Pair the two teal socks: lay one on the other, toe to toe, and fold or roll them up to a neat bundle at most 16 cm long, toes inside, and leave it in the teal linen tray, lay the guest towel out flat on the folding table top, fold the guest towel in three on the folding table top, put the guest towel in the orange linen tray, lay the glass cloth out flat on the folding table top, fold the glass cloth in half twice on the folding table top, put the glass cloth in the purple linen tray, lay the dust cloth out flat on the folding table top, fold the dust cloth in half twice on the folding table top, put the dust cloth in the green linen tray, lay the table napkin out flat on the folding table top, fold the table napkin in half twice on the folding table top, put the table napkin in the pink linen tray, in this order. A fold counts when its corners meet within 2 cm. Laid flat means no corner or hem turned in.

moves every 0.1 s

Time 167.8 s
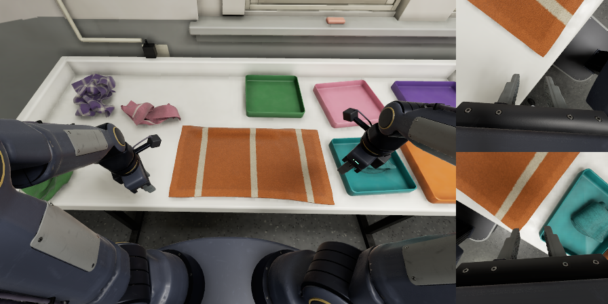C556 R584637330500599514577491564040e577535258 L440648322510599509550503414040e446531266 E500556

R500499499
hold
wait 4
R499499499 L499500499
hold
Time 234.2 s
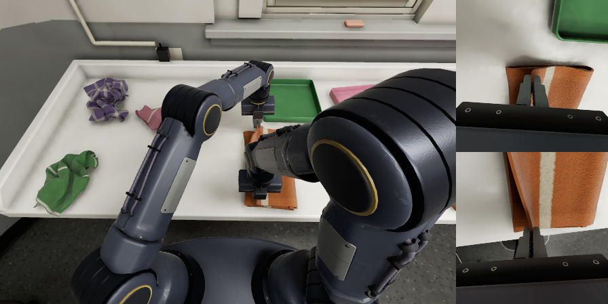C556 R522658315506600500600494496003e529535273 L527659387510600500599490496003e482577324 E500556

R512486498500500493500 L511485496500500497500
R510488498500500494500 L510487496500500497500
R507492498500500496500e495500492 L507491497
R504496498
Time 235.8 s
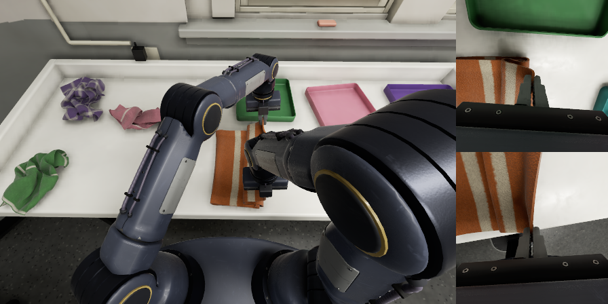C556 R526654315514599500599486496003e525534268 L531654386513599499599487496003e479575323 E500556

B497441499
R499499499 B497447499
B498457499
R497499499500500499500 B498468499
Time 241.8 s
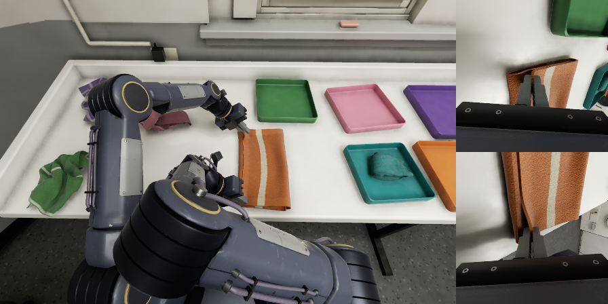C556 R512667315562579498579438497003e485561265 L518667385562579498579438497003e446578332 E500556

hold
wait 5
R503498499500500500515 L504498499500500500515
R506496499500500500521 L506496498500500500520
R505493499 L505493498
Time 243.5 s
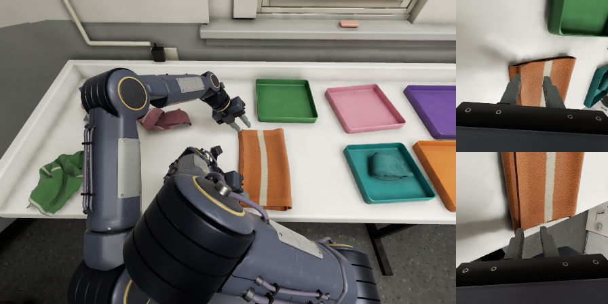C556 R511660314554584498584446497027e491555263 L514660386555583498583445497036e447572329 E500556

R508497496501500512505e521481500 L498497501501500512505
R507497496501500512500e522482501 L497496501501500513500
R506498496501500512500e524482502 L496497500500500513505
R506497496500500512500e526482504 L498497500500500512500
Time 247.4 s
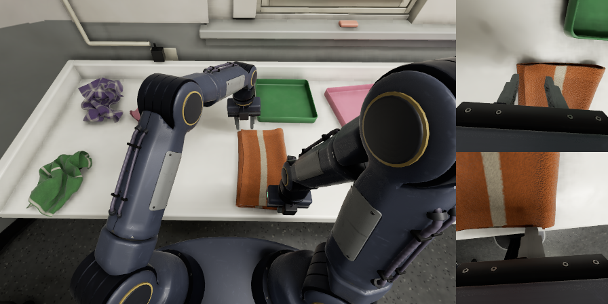C556 R539667308500600500600500496000e542534281 L515660385508600500600492496042e475571323 E500556

R503504499 L503500498501521509500
R505502500 L501500498501542504500
R506501499 L499500499500553500500
R506500499 L499499499500554499500
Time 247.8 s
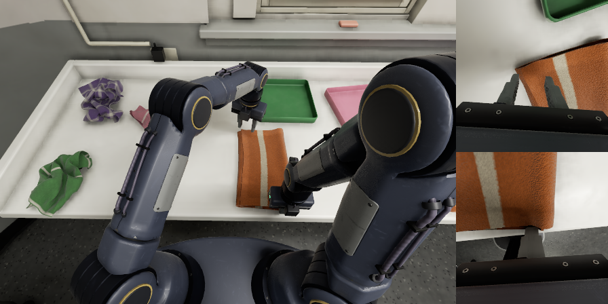C556 R542668308500600500600500496000e543535283 L516660385500600500587500450042e477573323 E500556

R506500499 L499499499500555500500
R506500499 L500499499500556500500
R506501499 L500500499500554500500
R505501499 L499500499500554500500
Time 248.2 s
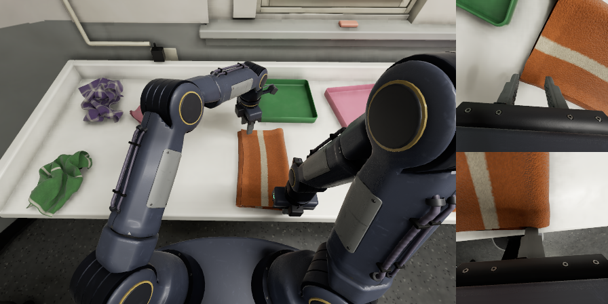C556 R544669307500600500600500496000e545535284 L516660385500600500526500403042e473574326 E500556

R505501499 L499499499500555500500
R504501499 L500499499500554500500
R504500499 L500499499500554500500
R504498499 L500500499500554500500
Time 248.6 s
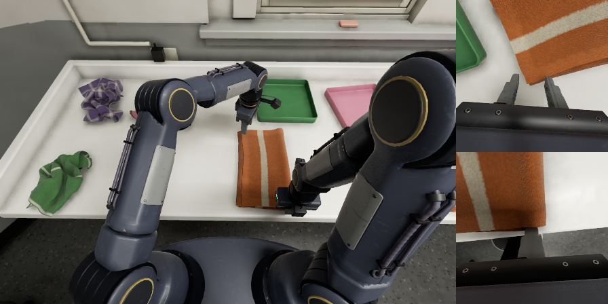C556 R546669308500600500600500496000e546535285 L516660385500600500450500414042e469576328 E500556

R503494499 L499499499500554499500
R500489500 L499499499500555499500
R494482500 L499499499500555500500
R489478500 L500500499500551500500
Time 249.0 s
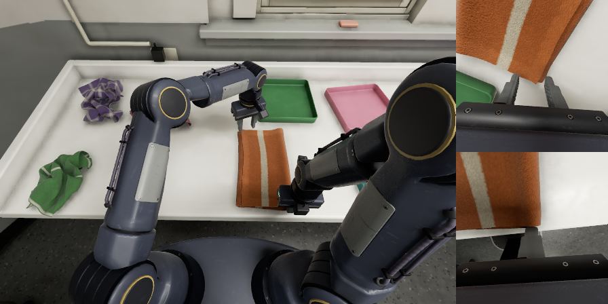C556 R547666308500600500600500496000e548533279 L516660385500600500406500465042e465578330 E500556

R491484500 L500499499501533500500
hold
L499499499500502500500
hold
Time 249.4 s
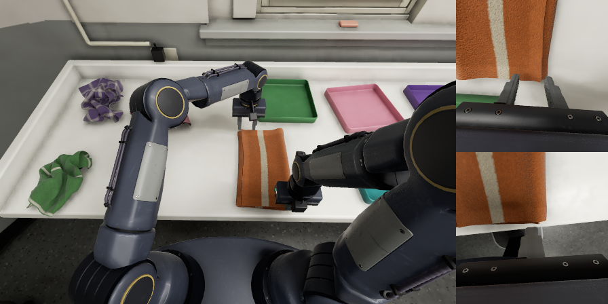C556 R544661308500600500600500496000e548532273 L516660385500600500400500504042e464579331 E500556

hold
L500499499
R499499499
R495499499500500500507
R489499500
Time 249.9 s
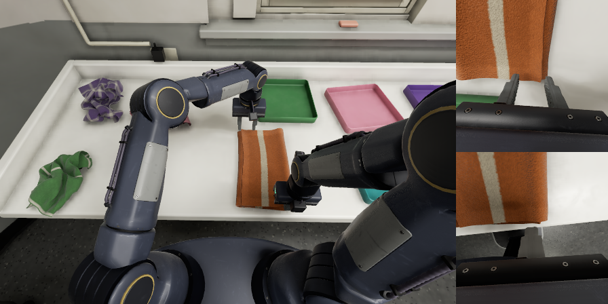C556 R543661308500600500600500496000e548532273 L516660385500600500400500503042e464579331 E500556

R481499502500500501511
R474499505 L499500499500500501500
R470498506500500502508 L498501500501500502503
R470499506
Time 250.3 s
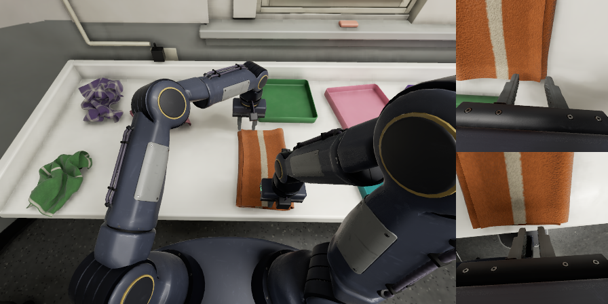C556 R533661310498600500600502496019e542533274 L516661385498600500400498503042e465579331 E500556

R469499506500500502508e481503504 L499501499500500501500
R470500507 L499502499500500502500
R471501507501500502510 L499503499500500502503
R471504508501500503500 L500503499500500502495
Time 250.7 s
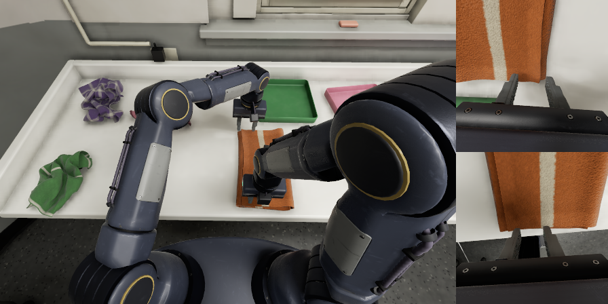C556 R520661313496600500600504496037e534534276 L516662385496600500400496503045e466580331 E500556

R475506507500500503504 L499503499501500502500
R481506506500500503500 L499503499501500502500
R488504503 L499502499500500502505
R494501500
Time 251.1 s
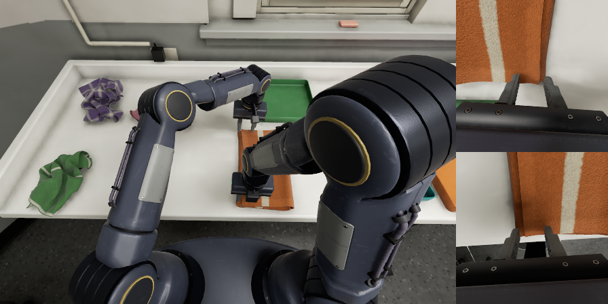C556 R513664315493600500600507496041e530536280 L516663385493600500400493503040e468581331 E500556

hold
R500499499 L500499499
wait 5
L499499499
hold
L499499499
hold
hold
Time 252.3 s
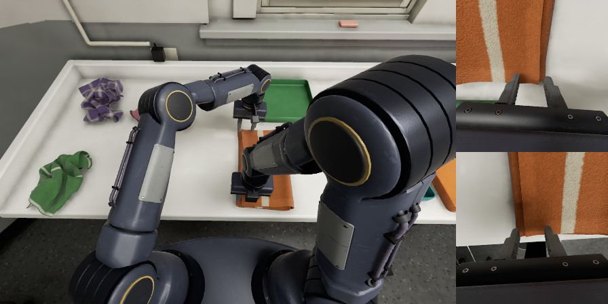C556 R513664316493600500600507496041e530536280 L516663385493600500400493503040e468581331 E500556

L500501499
L500503499501500500503
L500506499
L501508499
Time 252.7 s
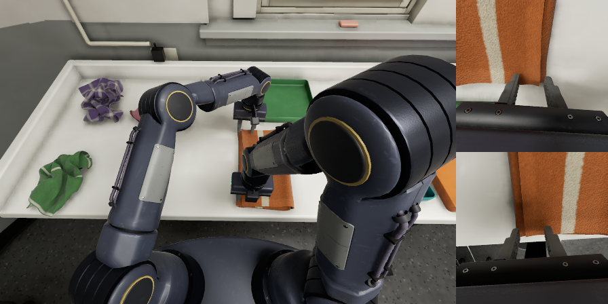C556 R513664316493600500600507496041e530536280 L516665385493600501400493503040e468581331 E500556

L501509499500501501500
L501508499500501501495
L500506498
L500504499
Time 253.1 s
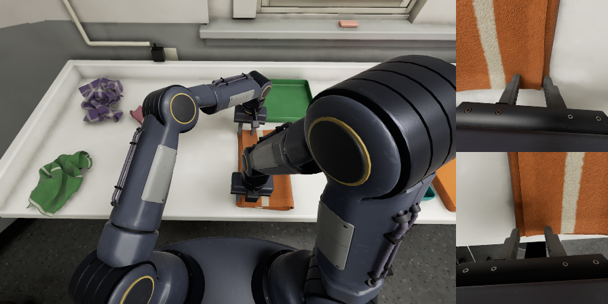C556 R513664316493600500600507496041e530536280 L516669385492600501400492504038e469583331 E500556

L499502499
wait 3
L500500499
hold
hold
L500500499500499501496
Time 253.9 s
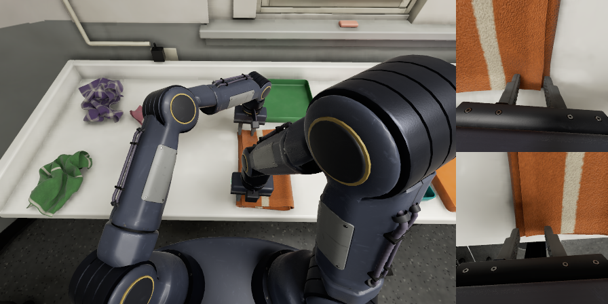C556 R513664316493600500600507496041e530536280 L516669385492600501400492504038e469584332 E500556

L500500500500499502492
L501499500
L502499499500500502500
L502499499500500502494
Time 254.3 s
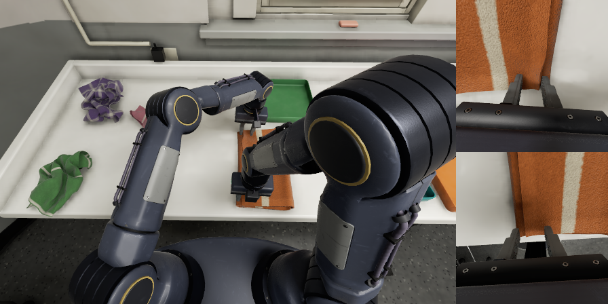C556 R513664316493600500600507496041e530536280 L517669385490599500401490503030e471585331 E500556

L503499499
L503498499500500500494
L504498499
L504498499500500500494
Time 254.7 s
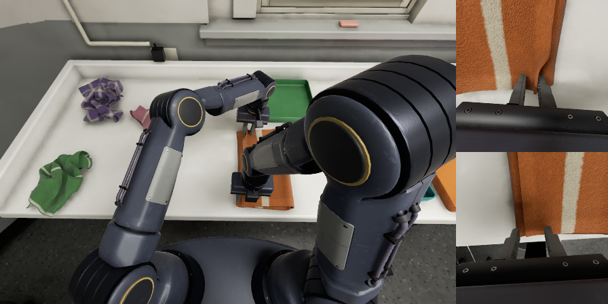C556 R513664316493600500600507496041e530536280 L518668385489599500401489503018e473585331 E500556

L504498499
L503498499500500498495
L503499499500500497500
L501499499500500497500
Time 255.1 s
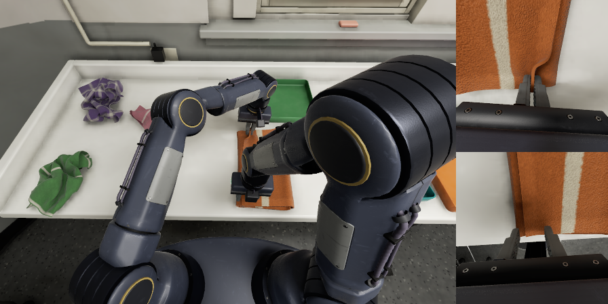C556 R513664316493600500600507496041e530536280 L519668385491600500400491503005e473585331 E500556

L501499499
hold
L500499499500500500497
L500499499
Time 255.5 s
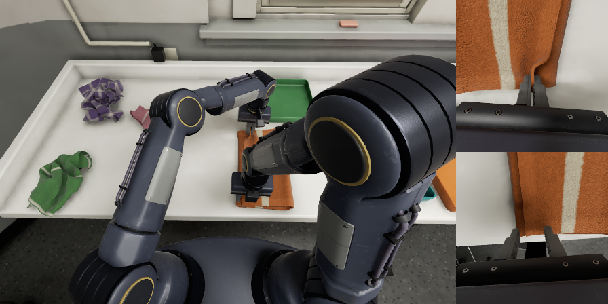C556 R513664316493600500600507496041e530536280 L520668385492600500400492503003e472585331 E500556

hold
hold
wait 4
L499500499500500497500
L499499499500500493500
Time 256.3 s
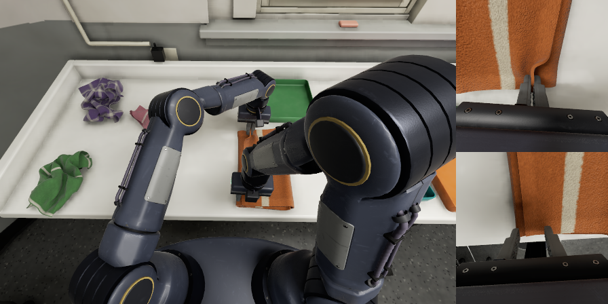C556 R513664316493600500600507496041e530536280 L520668385495600500400495503003e472585332 E500556

L497498499500500489500
L496498499500500486500
L496498499500500485500
L497498499500500485500
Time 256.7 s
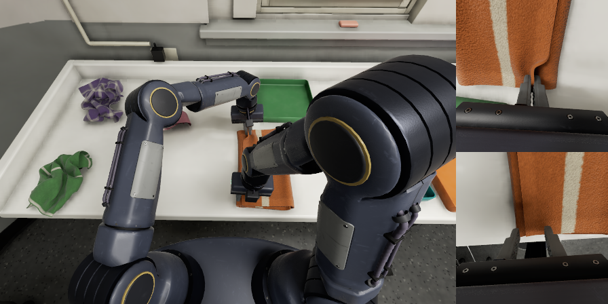C556 R513664316493600500600507496041e530536280 L519667385513599500401513503003e460582333 E500556

L497498500500500485500
L496499500499500485500
L496499499499500485500
L497500499499500485500
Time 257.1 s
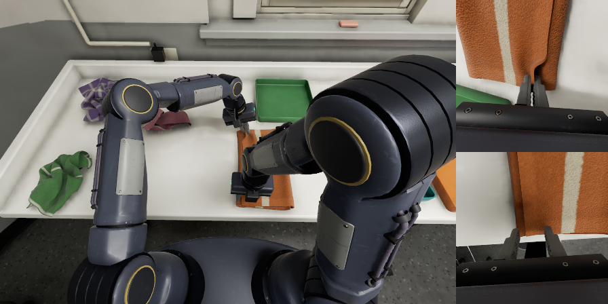C556 R513664316493600500600507496041e530536280 L517667385534594499406534503003e448583334 E500556

L497499499499500485500
L496499500500500485500
L497499499500500485500
L497499499499500485500
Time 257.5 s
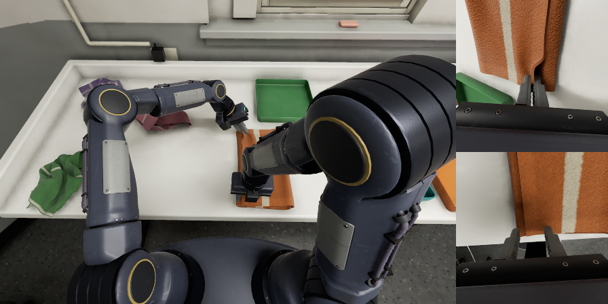C556 R513664316493600500600507496041e530536280 L516667385553585498415553503003e435587334 E500556

L497499499499500488500
L498499499500500492500
L500499499500500496500
L500499499500500498500
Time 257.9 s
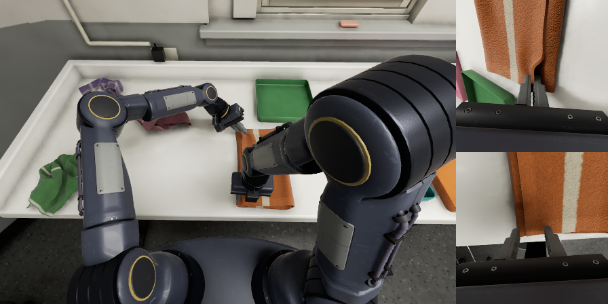C556 R513664316493600500600507496041e530536280 L515667385561579498421561503003e428592334 E500556

hold
hold
hold
L503497499500500500515
L506495498500500500520
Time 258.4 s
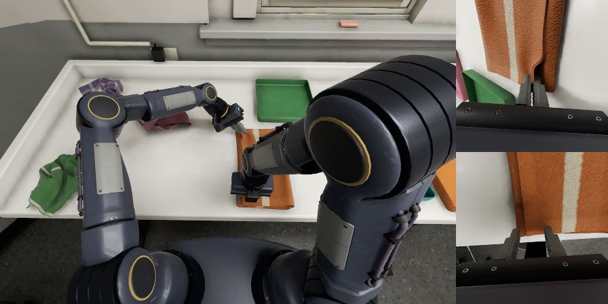C556 R513664316493600500600507496041e530536280 L515667385561579498421562503003e428592334 E500556

L505493498
L501491499500500500522
L495490500
L492489500
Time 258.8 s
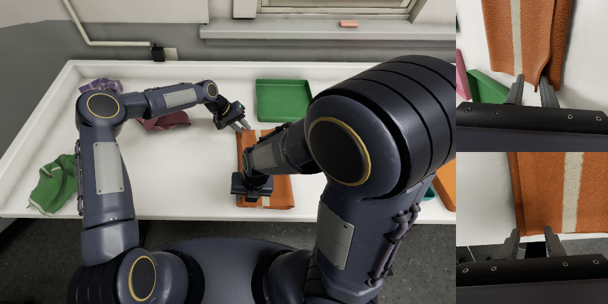C556 R513664316493600500600507496041e530536280 L516664385561579498421561503025e428590334 E500556

L490491499
L490493499500500501507
L492497499501500506500
L496499499501501511507
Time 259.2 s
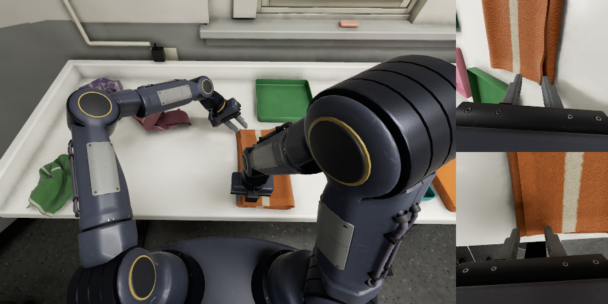C556 R513664316493600500600507496041e530536280 L512661385559581498419559503032e427587332 E500556

L498498499500501514500
L497498500500500515507
L497498499501500515500
L496498499501500515506
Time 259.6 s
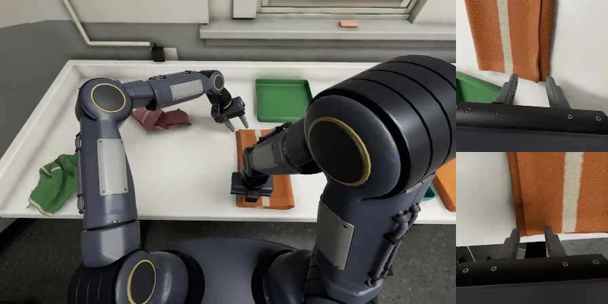C556 R513664316493600500600507496041e530536280 L511661385541591498409541504046e436581332 E500556

L496498499501500515500
L497498499501500513500
L499499499501500508500
hold
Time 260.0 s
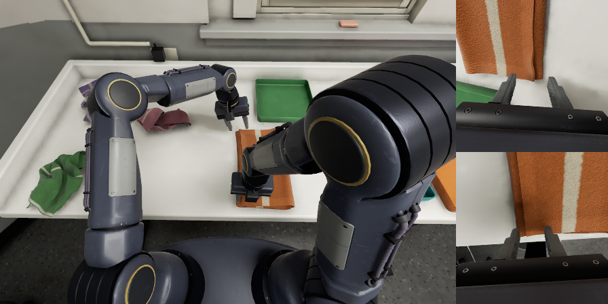C556 R513664316493600500600507496041e530536280 L509660385525597499403525504052e444577331 E500556

L499500499500500501500
L500499499
hold
R500499499500500500503
